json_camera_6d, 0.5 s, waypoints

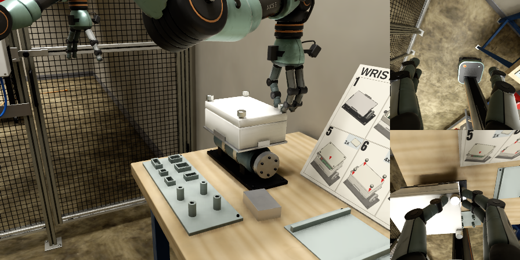R 204 -62 760, 1 94 34, 35 32 -88, 25, tips 0 -22 145, 12 21 146, -12 21 147. L -379 -256 1125, 1 94 34, 82 18 -54, 126, tips 0 75 145, 12 -74 147, -12 -74 147. Base. Camera 384, -1 -94 -34
{"right": {"position": [0.204, -0.062, 0.760], "rotation": [0.936, -0.134, 0.326, 0.352, 0.318, -0.880], "gripper": 0.025, "thumb": [0.000, -0.022, 0.145], "index": [0.012, 0.021, 0.146], "middle": [-0.012, 0.021, 0.147]}, "left": {"position": [-0.379, -0.256, 1.125], "rotation": [0.568, -0.290, 0.770, 0.823, 0.185, -0.537], "gripper": 0.126, "thumb": [0.000, 0.075, 0.145], "index": [0.012, -0.074, 0.147], "middle": [-0.012, -0.074, 0.147]}, "base": [0.000, 0.000, 0.000]}

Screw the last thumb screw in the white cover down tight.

{"right": {"position": [0.204, -0.062, 0.759], "rotation": [0.153, -0.343, 0.927, 0.988, 0.043, -0.148], "gripper": 0.025, "thumb": [0.000, -0.022, 0.145], "index": [0.012, 0.021, 0.146], "middle": [-0.012, 0.021, 0.147]}, "left": {"position": [-0.379, -0.256, 1.125], "rotation": [0.568, -0.291, 0.770, 0.823, 0.186, -0.537], "gripper": 0.126, "thumb": [0.000, 0.075, 0.145], "index": [0.012, -0.074, 0.147], "middle": [-0.012, -0.074, 0.147]}, "base": [0.000, 0.000, 0.000]}
